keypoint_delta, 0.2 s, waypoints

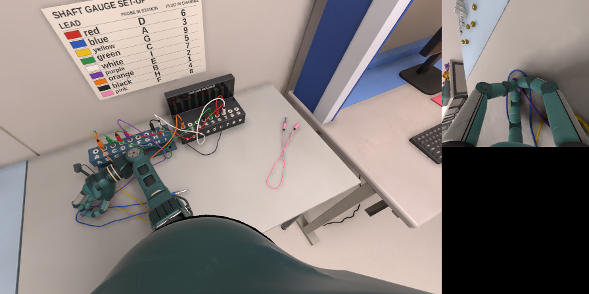R -446 680 208, -59 64 -49, 50 77 41, 4, tips 0 -4 148, 12 7 151, -12 7 152. Base. Camera 1558, 0 83 56, 100 0 0

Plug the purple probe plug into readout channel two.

R500502500503503501499496497t500505498i483490490m517490489 B500500500
